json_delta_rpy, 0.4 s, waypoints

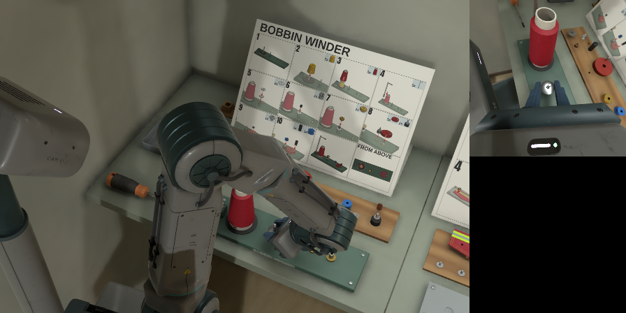R 327 -102 50, 40 53 -75, 90 -38 20, 26. Base. Camera -419 -249 1046, 66 21 -72, 31 -95 1

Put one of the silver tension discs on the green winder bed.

{"arm": {"position": {"x": -0.2, "y": -1.3, "z": -9.1}, "rotation": {"roll": 0.0, "pitch": 0.0, "yaw": -0.1}, "grip": 0.15}, "base": {"forward": -0.2, "left": 0.0, "turn_left": 0.0}}
